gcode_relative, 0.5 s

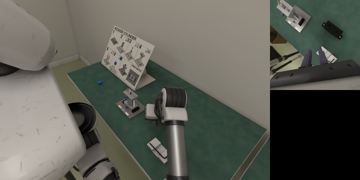R 526 -37 143, 9 36 -93, 83 -54 -12, 23. Base. Camera 231 -327 669, 42 62 -66, 83 -55 1

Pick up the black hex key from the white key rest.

G91 G1 X-7.3 Y-29.4 Z-14.6 A9.1 B-7.3 C15.1 S25.7
